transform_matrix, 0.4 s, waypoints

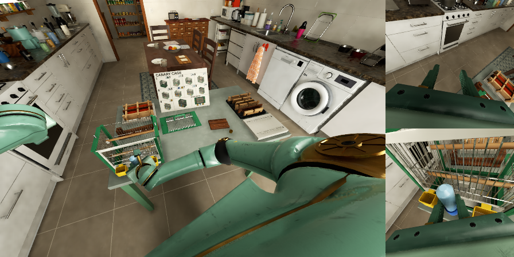R 506 31 121, 81 22 -55, 26 -97 1, 27. L 623 258 374, 71 41 -57, 50 -86 1, 50. Base. Head -33 47. Camera 103 -43 696, 57 -36 -74, -54 -84 0
right matrix: 0.528 0.261 0.808 0.506 0.148 -0.965 0.215 0.031 0.836 0.007 -0.548 0.121; gripper: 0.027
left matrix: 0.489 0.502 0.713 0.623 0.292 -0.865 0.409 0.258 0.822 0.008 -0.570 0.374; gripper: 0.050
base: 0.000 0.000 0.000
head: -0.568 0.827

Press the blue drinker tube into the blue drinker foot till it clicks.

right matrix: 0.528 0.262 0.808 0.507 0.149 -0.965 0.215 0.031 0.836 0.007 -0.549 0.115; gripper: 0.017
left matrix: 0.489 0.503 0.713 0.623 0.292 -0.864 0.409 0.258 0.822 0.008 -0.570 0.374
